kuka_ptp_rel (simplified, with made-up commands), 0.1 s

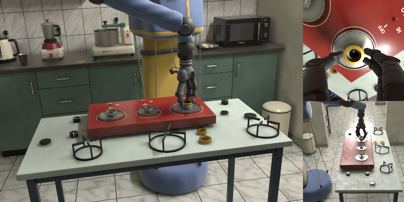R joints 90 43 -114 106 -67 -7 30, 698 -261 103, 0 0 -100, -53 85 0, 56, tips 0 -40 177, 15 38 178, -15 39 178. Torso joints 869. Base. Camera 1953 -950 632, -87 35 -34, 39 92 -5

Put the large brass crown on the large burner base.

GRIP(63.0)
SET_thumb({thumb_x 0.0, thumb_y -1.8, thumb_z 0.0})
SET_index({index_x 0.0, index_y 1.6, index_z 0.0})
SET_middle({middle_x 0.0, middle_y 1.6, middle_z 0.1})
